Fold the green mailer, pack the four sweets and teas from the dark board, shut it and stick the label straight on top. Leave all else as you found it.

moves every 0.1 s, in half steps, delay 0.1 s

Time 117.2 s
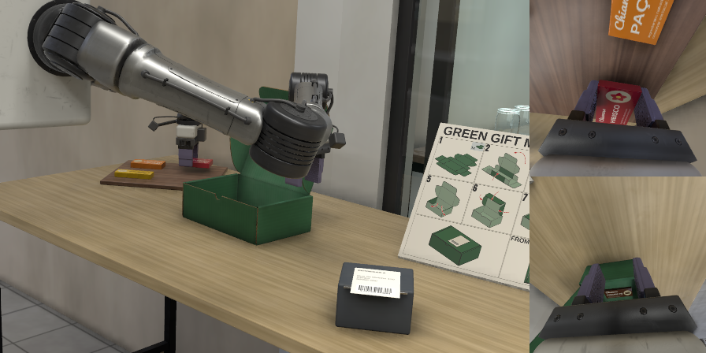C514 R526598632500600500428500431046e514560552 L454626794500600500513500599056e382558762

L501416463499484502500
L503438431500480500500
L501468406500480500500e473486507
L502490393498482499500
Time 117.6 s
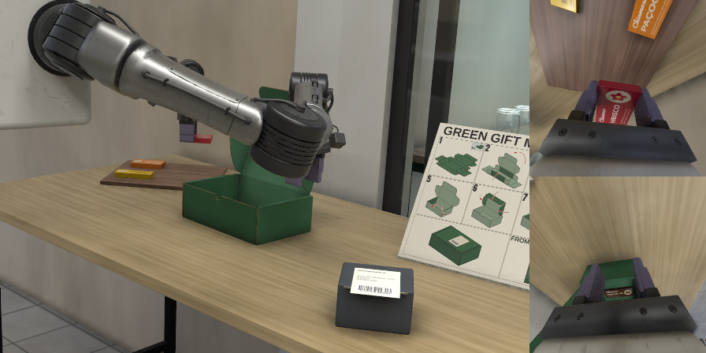C514 R526598632500600500428500431046e514560552 L454609789500600500503500600056e376551765

L502502389497482501500
L502506389497482501500
L504506390498484499500
L502506389500484500500
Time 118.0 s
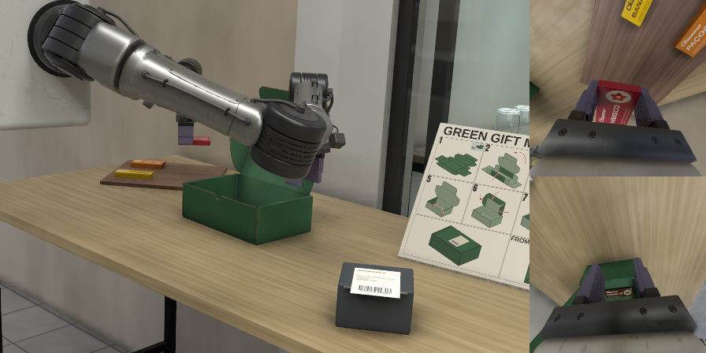C514 R526598632500600500428500431046e514560552 L454607764500600500488500599056e373552765

L502506389499482502500
L504504390497482501500e527514493
L504504390498484499500
L504502390500484500500
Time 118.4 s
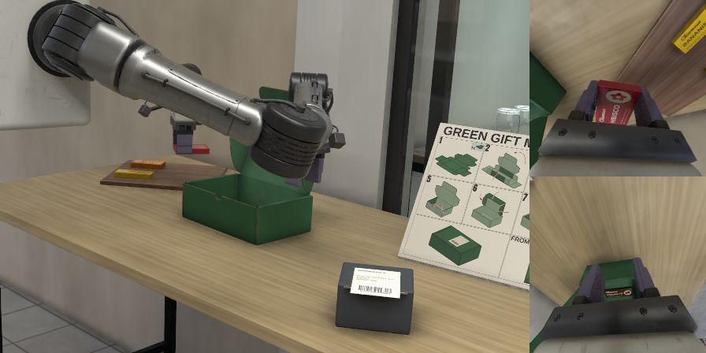C514 R526598632500600500428500431046e514560552 L455608739500600500475500597056e377555764

L504504390499484502500
L508504391498484499500
L520502395498482499500
L533502399500482500500
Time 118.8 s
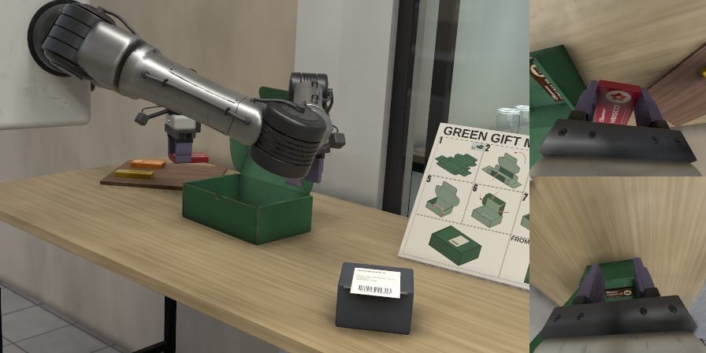C514 R526598632500600500428500431046e514560552 L455608718500600500464500593056e387562760

L551500407500482500500e591524456
L566498414500482500500e596518449
L573496421500482500500e595516442
L577498423498484499500e588514437
